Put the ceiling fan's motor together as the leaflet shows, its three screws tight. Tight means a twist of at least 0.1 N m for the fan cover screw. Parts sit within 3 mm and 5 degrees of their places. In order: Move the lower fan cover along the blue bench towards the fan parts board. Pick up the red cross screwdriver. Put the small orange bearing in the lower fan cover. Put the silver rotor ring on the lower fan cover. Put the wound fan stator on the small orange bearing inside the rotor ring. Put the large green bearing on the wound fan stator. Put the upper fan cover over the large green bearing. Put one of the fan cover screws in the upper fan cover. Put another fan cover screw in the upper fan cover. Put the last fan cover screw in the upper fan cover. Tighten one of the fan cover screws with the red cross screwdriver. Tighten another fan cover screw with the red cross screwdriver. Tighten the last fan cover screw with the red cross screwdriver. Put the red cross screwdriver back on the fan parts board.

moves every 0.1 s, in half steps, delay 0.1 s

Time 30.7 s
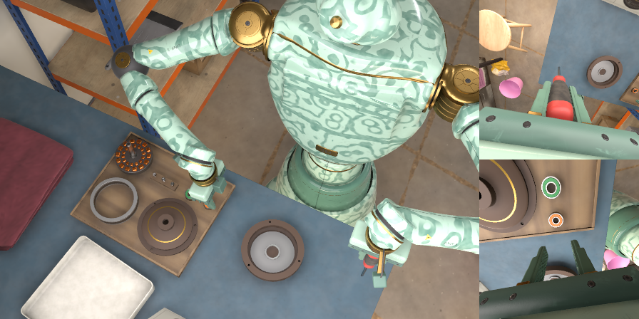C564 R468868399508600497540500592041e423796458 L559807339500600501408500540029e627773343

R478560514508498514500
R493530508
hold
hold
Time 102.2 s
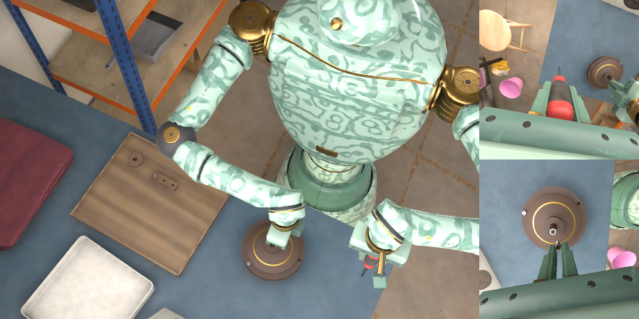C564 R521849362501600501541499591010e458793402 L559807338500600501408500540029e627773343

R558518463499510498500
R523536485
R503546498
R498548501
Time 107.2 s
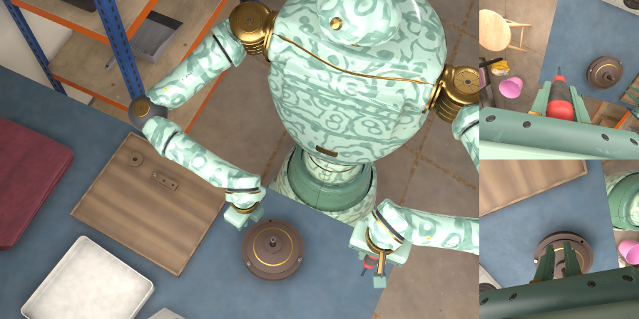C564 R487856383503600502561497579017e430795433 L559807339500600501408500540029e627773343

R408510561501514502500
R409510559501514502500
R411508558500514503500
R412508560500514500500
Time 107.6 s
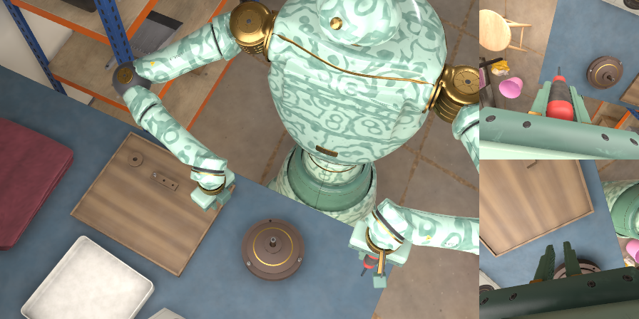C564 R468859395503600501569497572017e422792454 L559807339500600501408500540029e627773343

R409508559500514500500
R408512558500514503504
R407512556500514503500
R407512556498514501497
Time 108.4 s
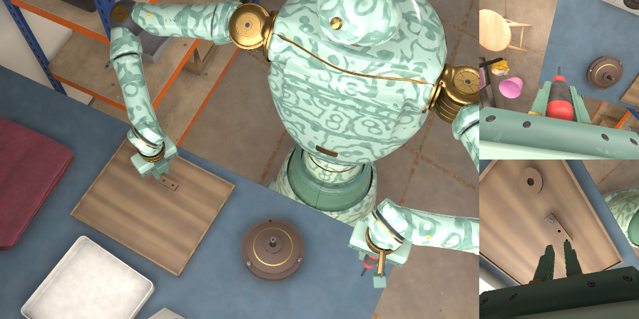C564 R428865420502600499582499557018e422781486 L559807339500600501408500540029e627773343

R478548517
R494550505
R500534500
hold
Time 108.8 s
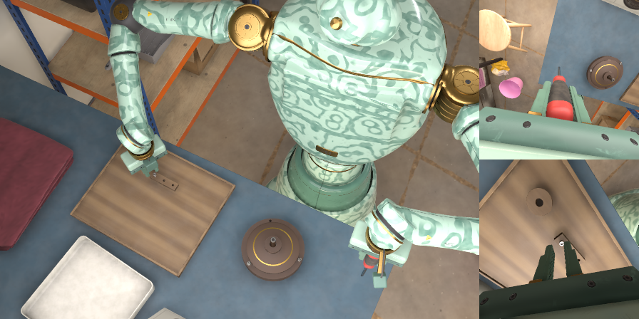C564 R425874422502600499583499556018e422783485 L559807339500600501408500540029e627773343

R501500502
hold
R501502502
R504512505
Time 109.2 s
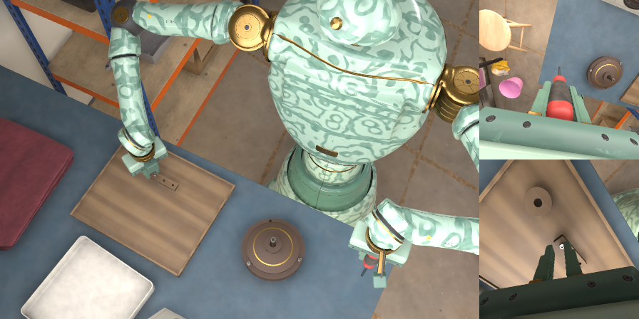C564 R425875422502600499583499556018e422783485 L559807339500600501408500540029e627773343

R506522508
R505516506
hold
R501500502
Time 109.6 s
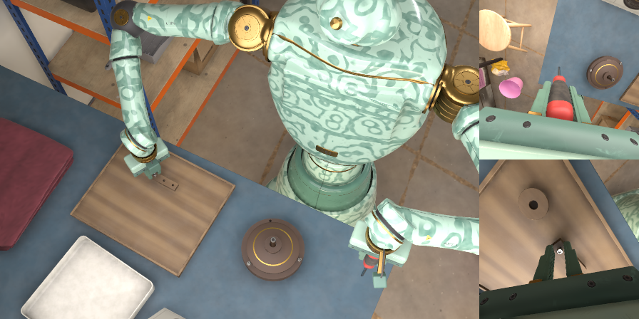C564 R426878423502600499583499556018e422784484 L559807339500600501408500540029e627773343

hold
R501500502500500500482
hold
hold
R500498500
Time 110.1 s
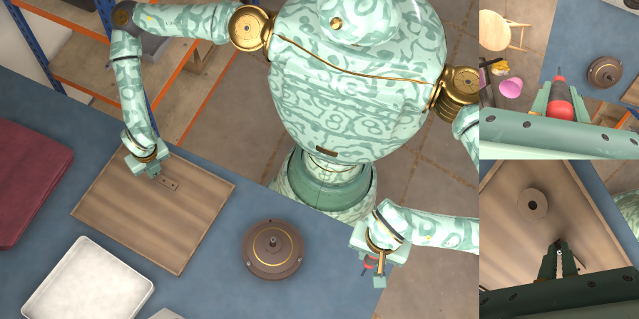C564 R426878423502600499583499556010e422784484 L559807339500600501408500540029e627773343

R500496500
R500482500
R501468502
R501474502
hold
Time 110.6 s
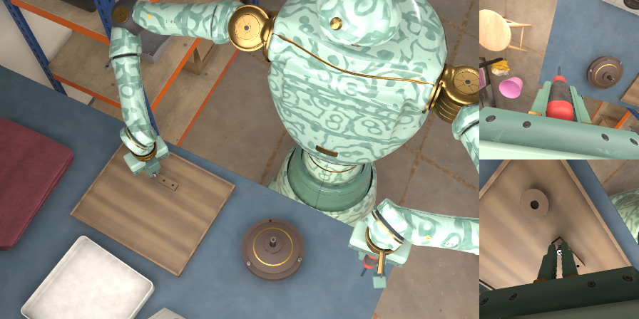C564 R426874423502600499583499556010e422782486 L559807339500600501408500540029e627773343

hold
hold
hold
R523472490500506500500
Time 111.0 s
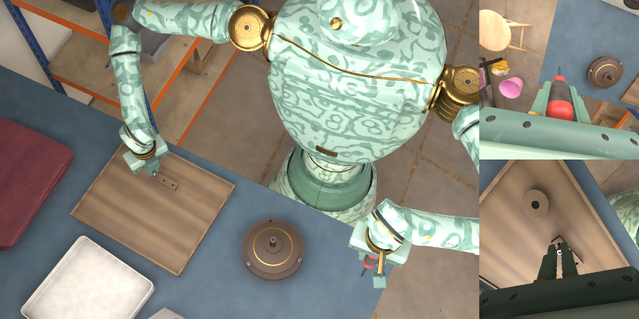C564 R426873423502600499583499556010e422783486 L559807339500600501408500540029e627773343

R550450477500510500500
R576460464501514502500
R595484457500516500500
R604496455500518500500
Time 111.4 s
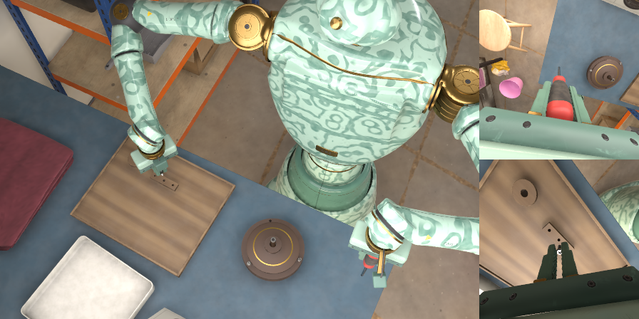C564 R438866418501600499587500549010e421785481 L559807339500600501408500540029e627773343

R607494456502520499500e497536427
R605490457502520499500e501534416
R603488454500520500500
R603492454500520500500
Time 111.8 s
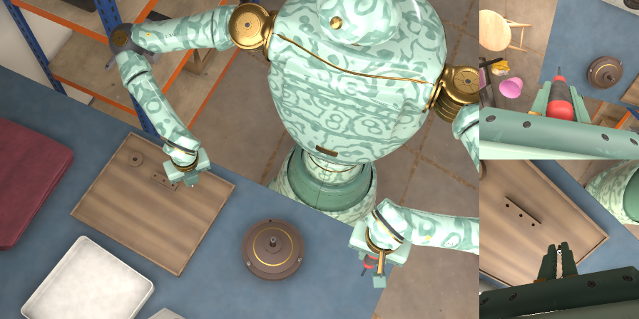C564 R460865408501600499593499536010e421793464 L559807339500600501408500540029e627773343

R605492452499520498500
R606492454499518498500
R606492454499518498500
R604492455500520500500
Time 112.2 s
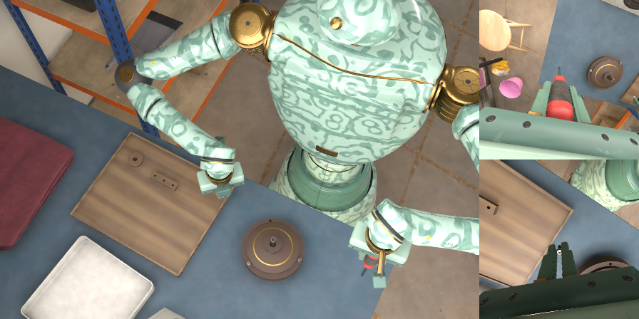C564 R482863398501600499597499523010e428800442 L559807339500600501408500540029e627773343

R603494456500520500500
R598500457499518498500
R588510460499516498500
R555526476499510498500
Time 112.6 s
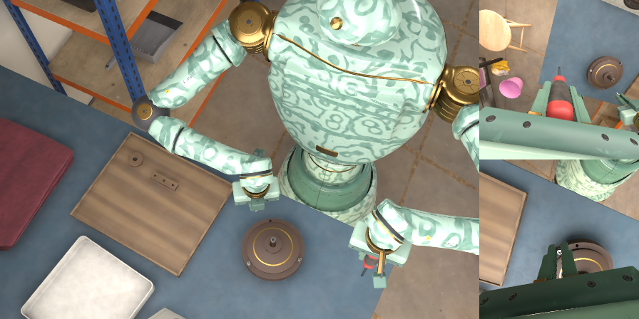C564 R505864388500600499600500508010e441803422 L559807338500600501408500540029e627773343

R521536491
R503526500
hold
hold
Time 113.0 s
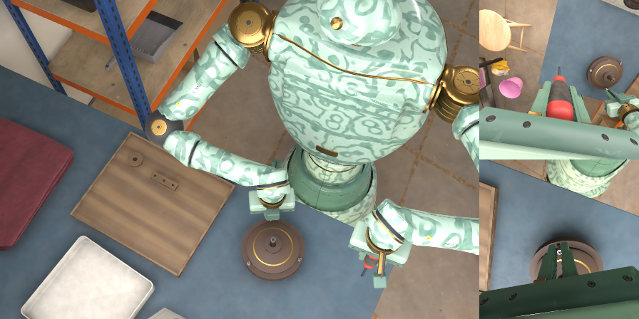C564 R508869386501600499600499507010e443806421 L559807339500600501408500540029e627773343

R501500502
hold
R498504501
R497506500
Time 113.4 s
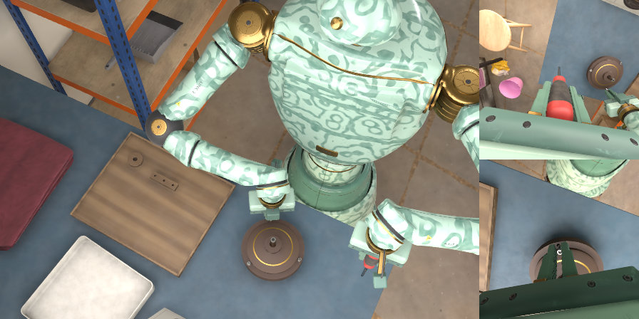C564 R508869387501600499600499507010e443807421 L559807339500600501408500540029e627773343

R497506500
R498504501
R498504501
R500506500
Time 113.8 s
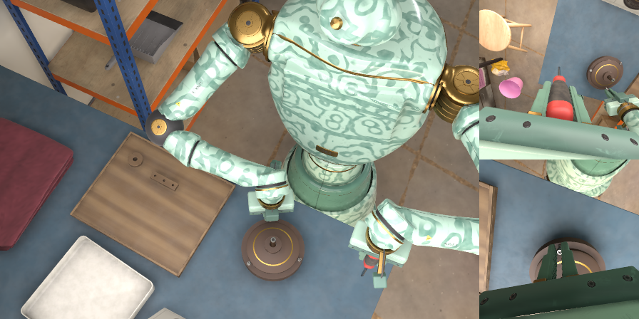C564 R507870386501600499600499507010e443807421 L559807339500600501408500540029e627773343

R500504500
hold
hold
R500500500
R500502500
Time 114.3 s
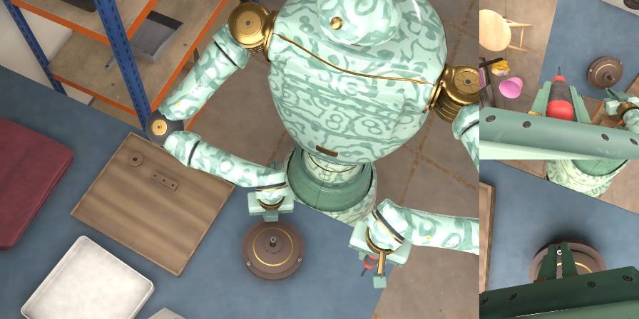C564 R507871386501600499600499507010e444808422 L559807339500600501408500540029e627773343

R500506500
R501510502
hold
hold
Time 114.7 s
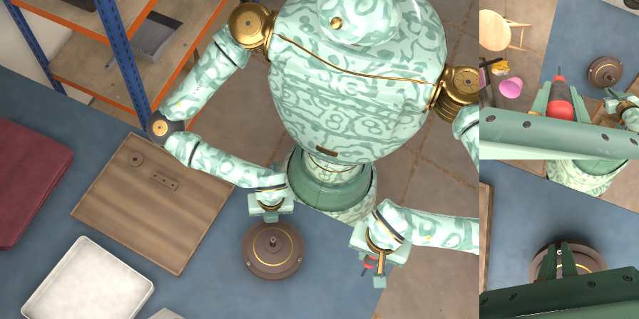C564 R507873386501600499600499507010e444809422 L559807339500600501408500540029e627773343

hold
R500504503
R500510503500500500514
R501508502500500500507
hold
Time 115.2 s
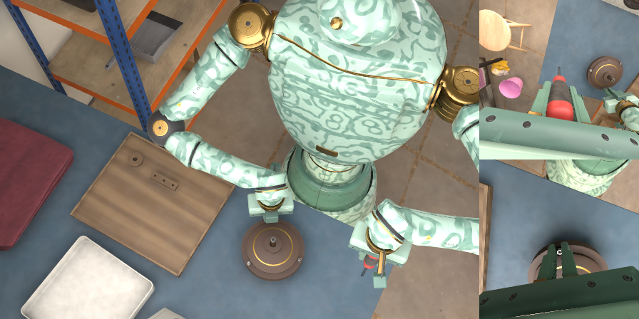C564 R507874387501600499600499507023e444810422 L559807338500600501408500540029e627773343

hold
R498494501 L498496501500496500500
R494464502 L489486509500476500500
R485436504500500500506 L479480516500452500500
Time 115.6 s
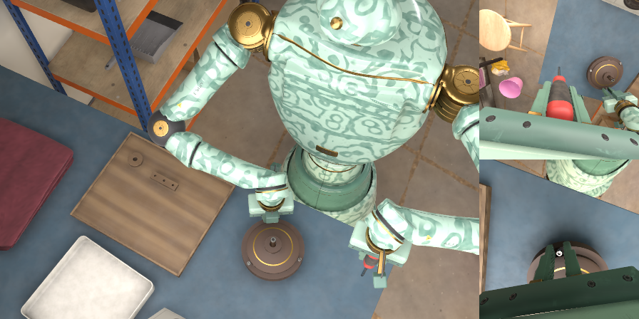C564 R507873387501600499600499507017e443808422 L559807339500600501407500537029e627772343

R456432506 L467498523500428500500
R425446507501502502506 L460526526500410500500
R403458509 L454542528500400500500
R396464512500500500506 L452544529498398501500
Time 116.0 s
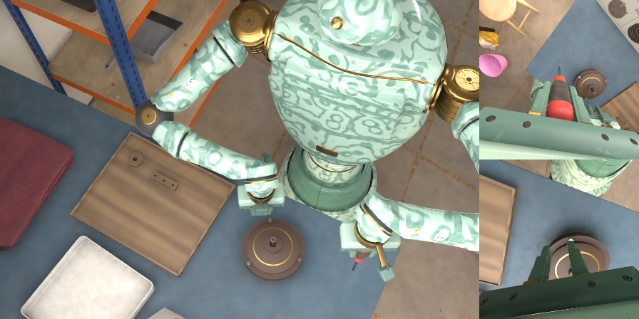C564 R496860388501600499600499506029e433798429 L551809344500600501402500482029e621766342

R396466512 L453544531498398501500e459496496
R397466511500500500506e460472576 L454546533500398500500e456498496
R400468511 L455548530500398500500e455496497
R399468512501500502506 L454548528500398500500
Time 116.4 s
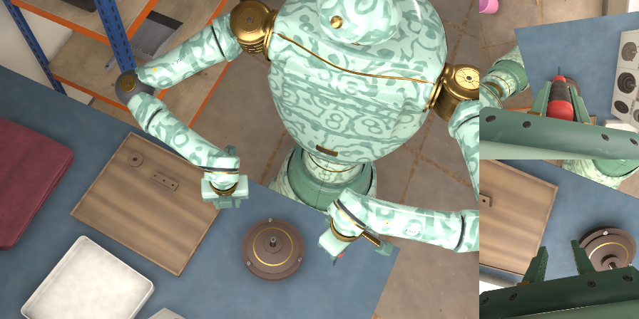C564 R474853390501600498600499506041e424792446 L541819350500600500440500420029e611765341

R399466510 L451542528500398503500
R399464510501500502506 L452544529500398503500
R398464508 L456544529498398501500
R395464505500500500505 L460546526500404500500
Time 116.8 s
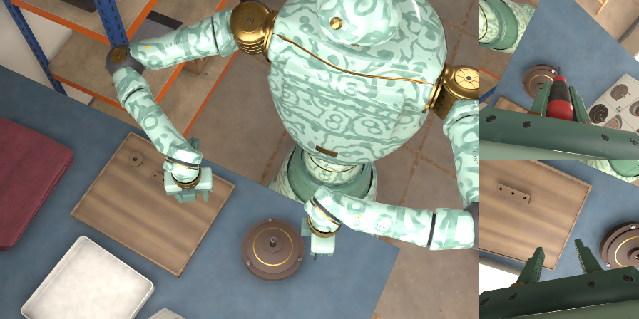C564 R453846392501600499600499507053e420785458 L530829356500600499510499401029e599763342

R396470506 L471542518501434502500
R405474508 L485536509501468502500
R441482505 L497520502
L501506502
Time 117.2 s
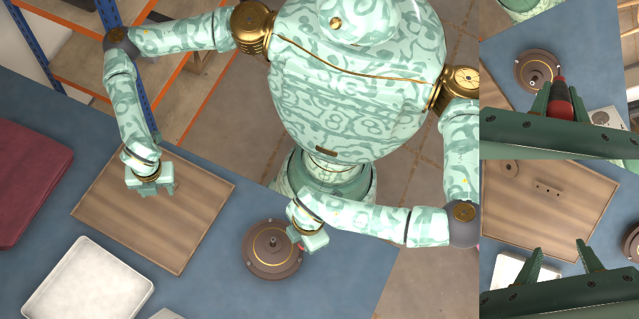C564 R432840393502600499600498507058e419782465 L525837359500600500549500413029e594765343

hold
hold
hold
hold
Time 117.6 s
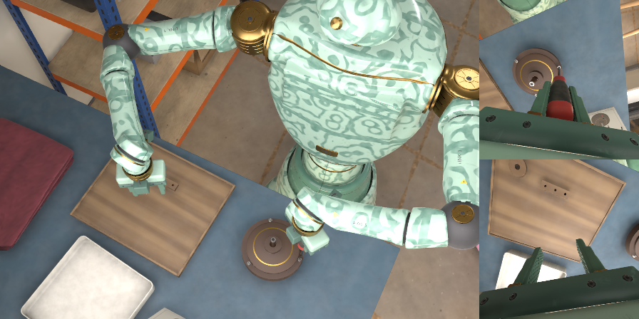C564 R431840393501600499600499507058e419782465 L525837359500600500549500413029e594765343

hold
R503500500
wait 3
L499500498
L496502498
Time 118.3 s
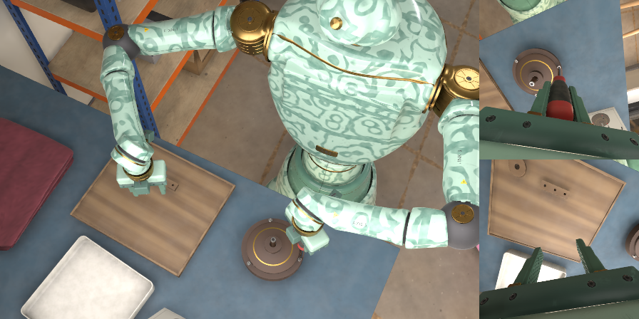C564 R432840393501600499600499507058e419782465 L525837359500600500549500413029e594765343

hold
hold
hold
hold
L502506499
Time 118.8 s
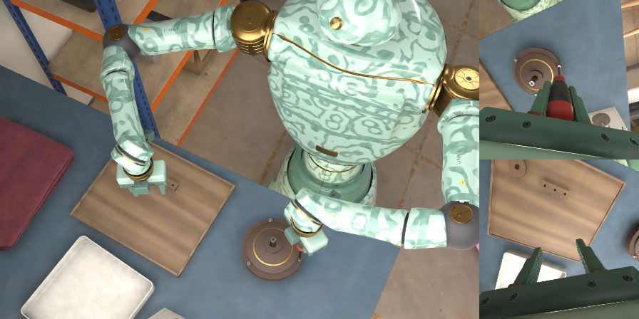C564 R432840393501600499600499507058e419782465 L524838358500600500549500413029e594765343

L500514497500506500500
L499512498500546500500
L500504500500590500500
L501500502498612501500
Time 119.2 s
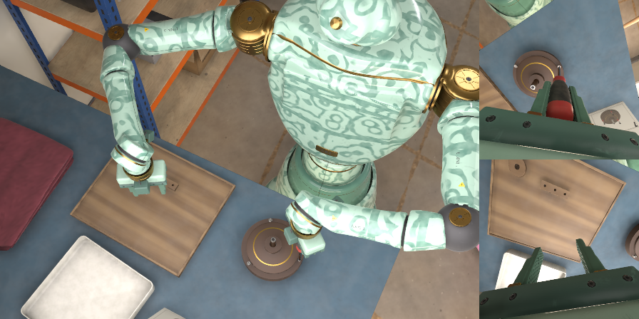C564 R432840393501600499600499507058e419782465 L524840358500600500519500402029e594770342

L501500502498618501500e504542499
L500500503497618500500
L498500501499616498500
L500500500500616500500
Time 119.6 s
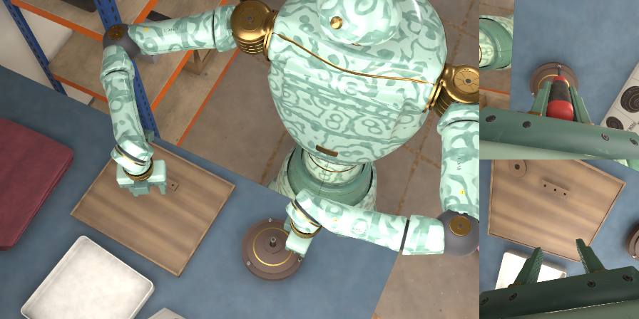C564 R432840393501600499600499507058e420782465 L525840359500600500438500421029e595777342

L503500500498616501500
L503500500498616501500
L503500500498616501500
L502500499500616500500e501540504
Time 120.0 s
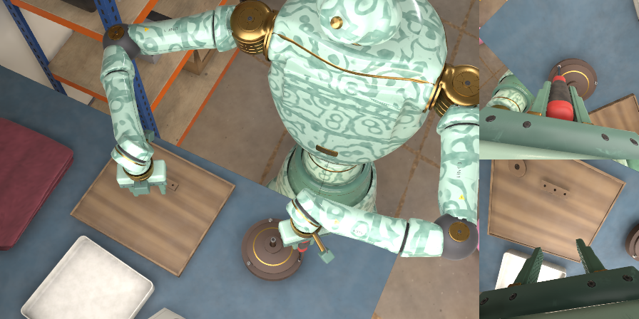C564 R432840393501600499600499507058e420782465 L525840358500600501400500505029e596784343

L500500500498616501500
L500500500498616501500
L503500500498616501500
L502500499498616501500
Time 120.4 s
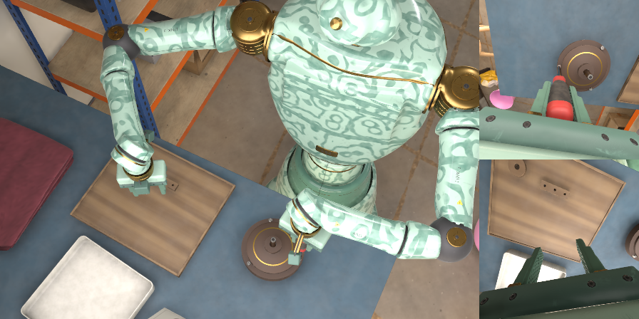C564 R432840393501600499600499507058e419782465 L526840358500600501430500571029e596791344

L502500499498618501500e499540511
L502500499500616500500
L502500499500606500500
L502492499
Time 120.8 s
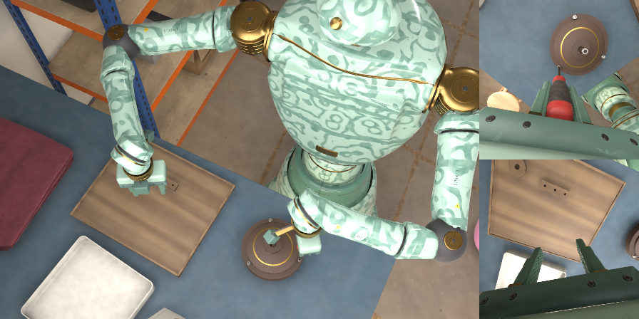C564 R432840393501600499600499507058e419782465 L525840357501600501505499600029e595799346

L501484502498498501500
L501486502498440501500
L500494503500400500500
L500498503500382500500e501466492
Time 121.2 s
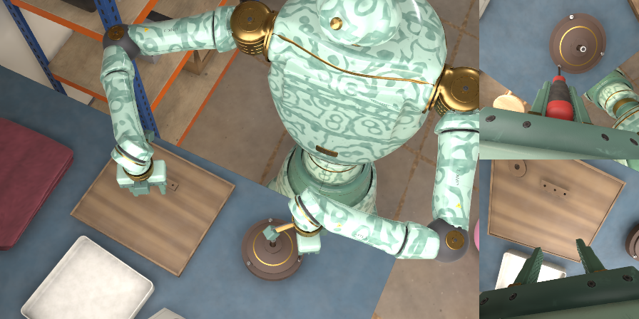C564 R432840393501600499600499507058e419782465 L526838358500600500463500593029e596794345

L500498503500380500500
L500498503500380500500
L500498500500380500500
L500498500500380500500
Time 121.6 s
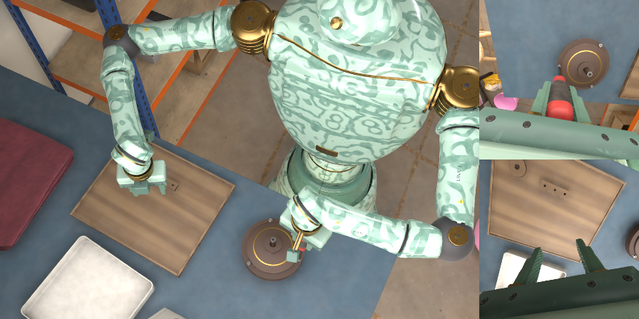C564 R432840393501600499600499507058e419782465 L526838358500600500409500541029e596786343

L498498501501380502500e499468496
L498498501501380502500e498470497
L500498500500380500500e496468498
L500498500500380500500
